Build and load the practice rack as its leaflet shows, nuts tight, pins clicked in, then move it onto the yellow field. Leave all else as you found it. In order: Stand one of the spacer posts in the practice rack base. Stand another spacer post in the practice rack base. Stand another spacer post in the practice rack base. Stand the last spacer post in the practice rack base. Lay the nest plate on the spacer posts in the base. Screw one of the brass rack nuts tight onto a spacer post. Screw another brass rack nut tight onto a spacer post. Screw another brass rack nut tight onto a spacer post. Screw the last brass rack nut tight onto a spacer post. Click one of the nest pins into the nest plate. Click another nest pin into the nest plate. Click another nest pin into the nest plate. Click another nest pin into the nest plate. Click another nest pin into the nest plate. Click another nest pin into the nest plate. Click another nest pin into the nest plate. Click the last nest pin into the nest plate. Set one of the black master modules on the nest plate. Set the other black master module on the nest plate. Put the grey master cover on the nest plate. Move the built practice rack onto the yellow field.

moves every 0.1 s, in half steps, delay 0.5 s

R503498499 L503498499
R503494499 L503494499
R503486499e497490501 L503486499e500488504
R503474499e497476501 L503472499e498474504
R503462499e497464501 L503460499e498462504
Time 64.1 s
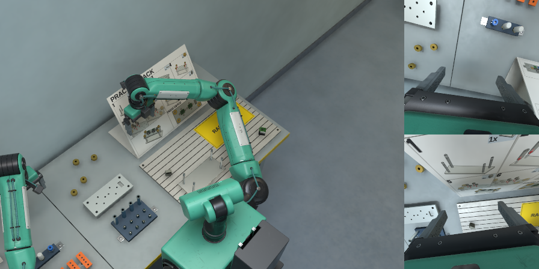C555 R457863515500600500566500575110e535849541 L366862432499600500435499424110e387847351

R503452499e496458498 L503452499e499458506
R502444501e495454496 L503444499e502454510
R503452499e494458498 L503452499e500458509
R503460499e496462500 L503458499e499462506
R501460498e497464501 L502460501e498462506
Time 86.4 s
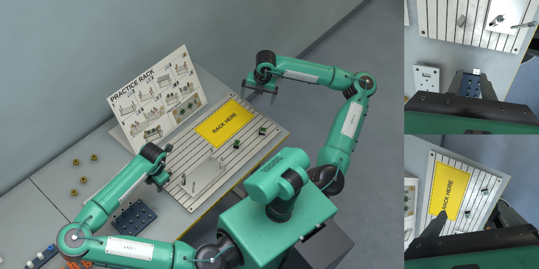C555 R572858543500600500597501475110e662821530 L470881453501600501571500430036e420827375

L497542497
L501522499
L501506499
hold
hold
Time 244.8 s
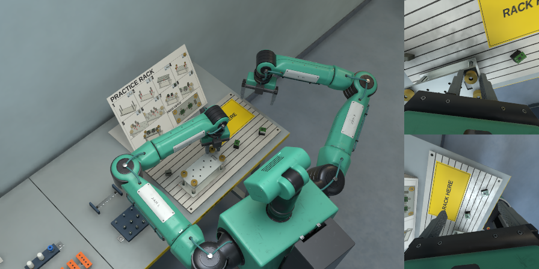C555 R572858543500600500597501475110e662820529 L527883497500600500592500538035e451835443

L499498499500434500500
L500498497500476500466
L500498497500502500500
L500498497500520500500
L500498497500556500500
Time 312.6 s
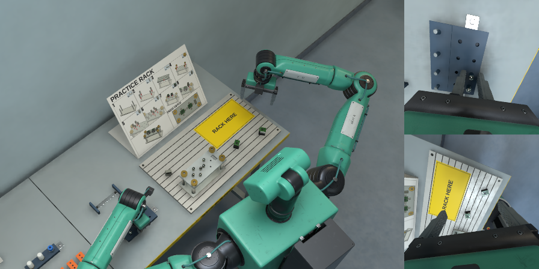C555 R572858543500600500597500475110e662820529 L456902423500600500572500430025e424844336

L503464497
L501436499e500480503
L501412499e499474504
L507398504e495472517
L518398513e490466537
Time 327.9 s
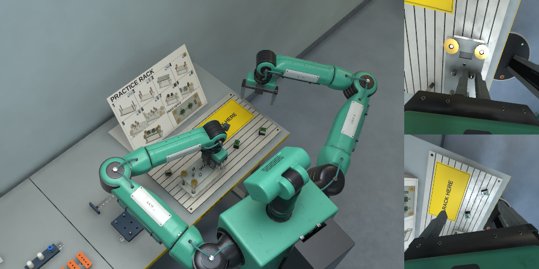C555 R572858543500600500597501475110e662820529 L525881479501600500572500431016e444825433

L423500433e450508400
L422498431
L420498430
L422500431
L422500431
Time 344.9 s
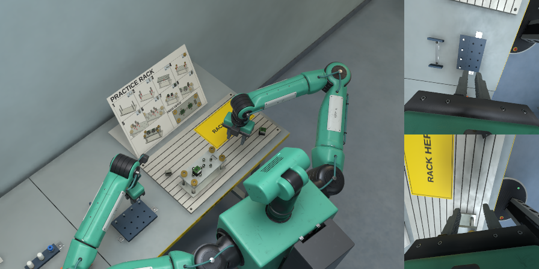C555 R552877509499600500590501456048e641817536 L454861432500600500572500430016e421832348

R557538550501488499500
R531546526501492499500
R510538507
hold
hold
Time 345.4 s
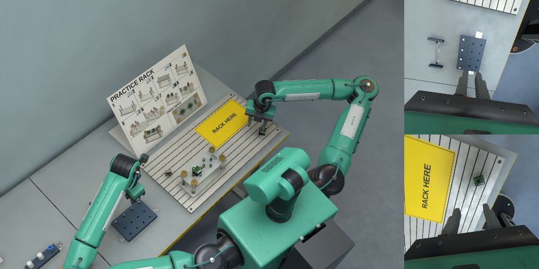C555 R575881528499600499596501473048e668827528 L454861432500600500572500430016e421832348

hold
hold
R500516497500498500500
R500534497500496500500e497502503
R501540496500496500500
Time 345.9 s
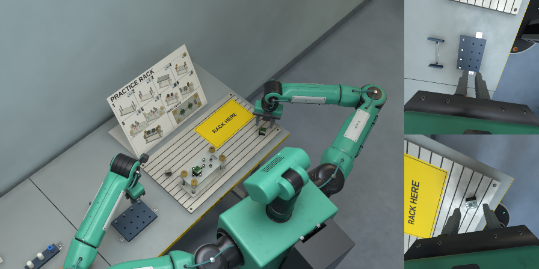C555 R583890535500600500598500479048e675833525 L454861432500600500572500430016e421832348

R500534497
R501522499
hold
hold
hold
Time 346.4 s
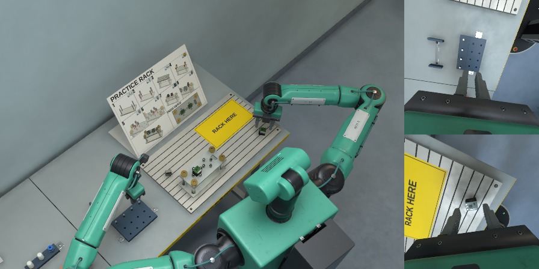C555 R583894535500600500598500481048e675833525 L454861432500600500572500430016e421832348

R500498497500500500460
R501498499500500500460
R501498499500500500460
R501498499501500501473
hold
R501498499500500500500
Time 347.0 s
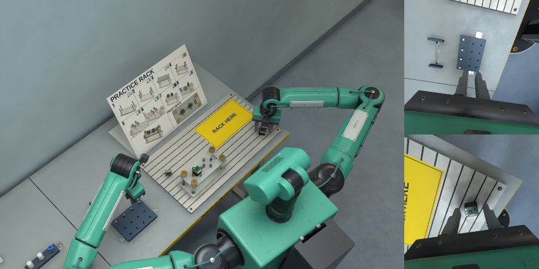C555 R583899535500600500598500482048e674835525 L454861432500600500572500430016e421832348

R501486499
R500464497
R500438497
R501410499
R495398493500496500500e492466500
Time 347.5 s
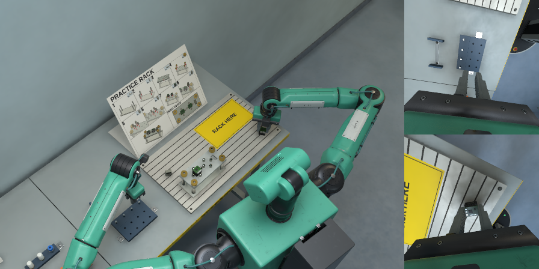C555 R583899535500600500598500482027e675835525 L454861432500600500572500430016e421832348

R482398481500490500500
R462422465500482500500
R437458445499472499500
R421486433499464499500e415462536
R416496429500462500500e408466535
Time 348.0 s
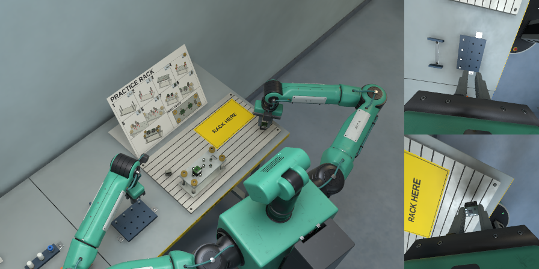C555 R583886535500600500598500482027e675832524 L454861432500600500572500430016e421832348

R416498429499462501500e404470531
R417500427499462501500e399472527
R419500429499462501500e395474520
R419500429499462501500e392478515
R419498429500462503500
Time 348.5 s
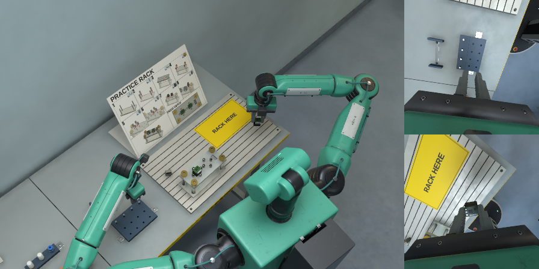C555 R570870524500600500600500502027e662822530 L454861432500600500572500430016e421832348

R419498429500462503500
R420500430500462500500
R419500431500462500500e385488490
R431504439499466501500e405492486
R453510457499476501500
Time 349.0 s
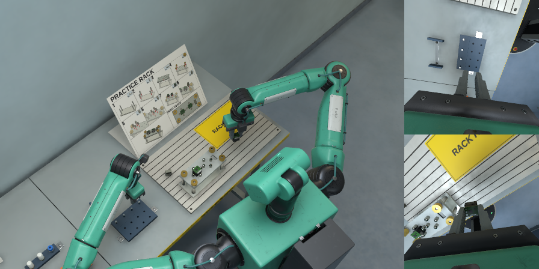C555 R547870505500600500593500538027e634814536 L454861432500600500572500430016e421832348

R475510477499488501500
R494504492
R501500499501498501500
hold
R503498500500500500500
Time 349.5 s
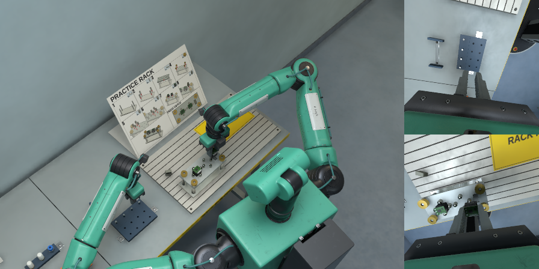C555 R525870487501600500574500567027e603810535 L453861431500600500572500430016e421832348

R503506500
R504518501
R506524500
R504524498
R501520499
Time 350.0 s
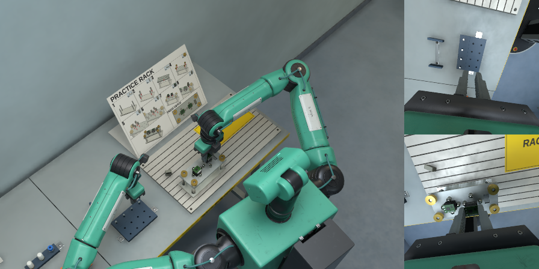C555 R521872484500600500570500572027e598811534 L454861432500600500572500430016e421832348

R503518500
R504514498
hold
hold
R503500500500500500514
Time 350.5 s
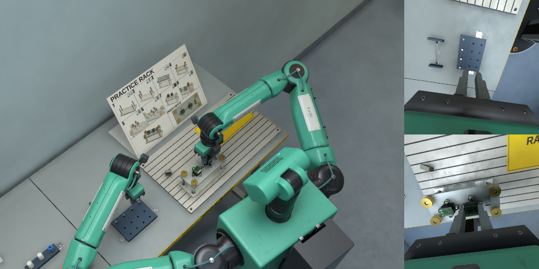C555 R521877484500600500570500572027e598814535 L454861432500600500572500430016e421832348

R503500500500500500507
hold
hold
R501494499
R501478499
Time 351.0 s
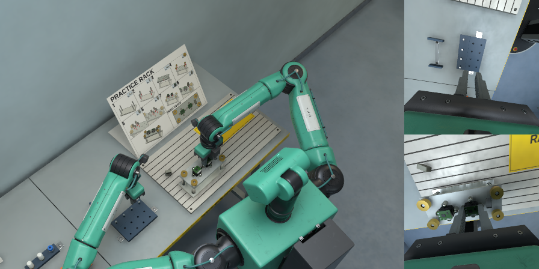C555 R521879484500600500570500572027e597815535 L454861431500600500572500430016e421832348

R500462500500506500500
R486466501500530500500e491474489
R467478500500554500500e475472486
R457490499500568500500e464480483
R456500501500574500500e464484483
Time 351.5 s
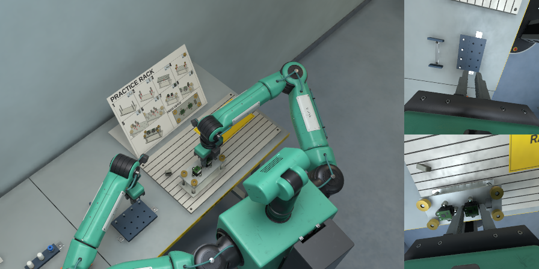C555 R521879484500600500570500572034e597815535 L454861432500600500572500430016e421832348

R457504499501574501500
R459502500501574501500
R459502500500574500500
R457502499499574501500
R457504499501574501500e464484478
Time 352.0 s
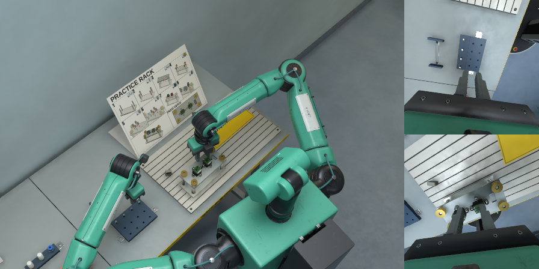C555 R515873484500600500590500543034e593809532 L454861431500600500572500430016e421832348

R459504500501574501500e463482475
R457502499500574500500e463486475
R456502501500574500500
R456504501501574501500
R459510500501572501500
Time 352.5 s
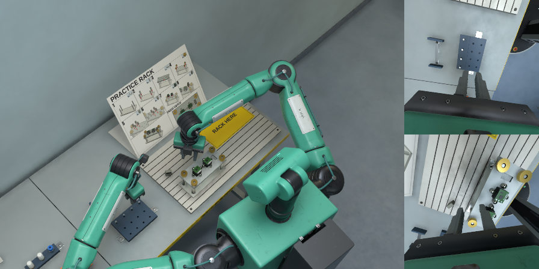C555 R502874484500600500597500474034e583805527 L454861431500600500572500430016e421832348

R465532500499564501500
R473556500499552501500
R486560501501530501500
R496548499501510501500
R503526497
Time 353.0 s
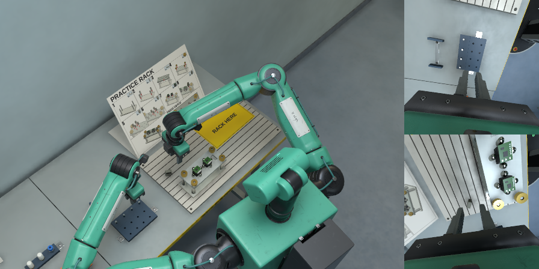C555 R490875484501600500556500417034e573801520 L453861431500600500572500430016e421832348

hold
hold
hold
hold
hold
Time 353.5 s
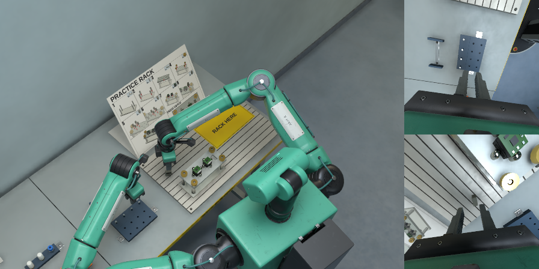C555 R483888484500600500521500402034e565806517 L453861432500600500572500430016e421832348

R503498503
hold
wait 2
R504514493500498500500e491502495
R505530486e486510495
R504536487500498500500
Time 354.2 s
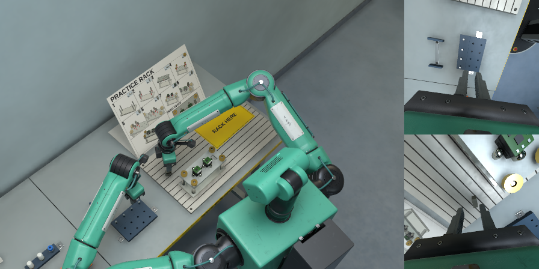C555 R483889485500600500521500402034e565806517 L454861431500600500572500430016e421832348

R504534496
R503520500
hold
hold
R504498498500500500466
hold
